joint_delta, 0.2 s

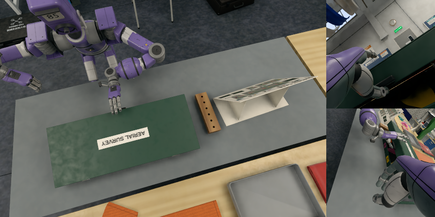R joints 120 86 -43 123 126 -87 -18, 358 -257 213, 0 0 -100, 42 91 0, 18, tips 15 30 124, 21 63 125, 4 63 125, -13 63 122. L joints 115 51 -95 135 -18 -86 95, 580 116 125, 82 0 -57, -57 0 -82, 94, tips 15 -28 124, 24 -128 112, 4 -147 108, -16 -138 103. Torso joints 258. Base. Camera 991 280 1022, -37 8 -93, 27 96 -2

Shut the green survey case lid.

R500500500500500500500501t500499500i500501501r500499500 L489500500497506502500498t500497500i500499499m500500500r500500500
